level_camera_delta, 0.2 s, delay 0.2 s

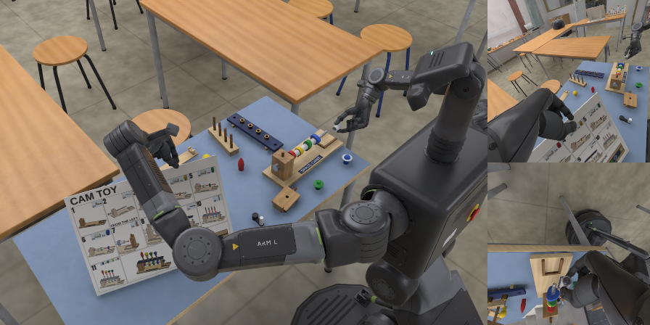R 346 1057 1215, -90 21 -38, 35 87 -36, 7, tips 15 32 124, 16 62 125, 7 45 63, -10 43 55, -22 42 51. L -186 827 811, 35 94 2, 5 0 -100, 0, tips 15 -38 125, 16 -56 126, 6 -44 74, -10 -40 66, -21 -39 60. Base. Camera 1878, 0 72 70, 100 0 0

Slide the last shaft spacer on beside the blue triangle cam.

R475511505501500500493t501511497i502489497m500500500r500500500l500500500 L500500500500500500501t500500500i500500500m500500500r500500500l500500500 B500500500
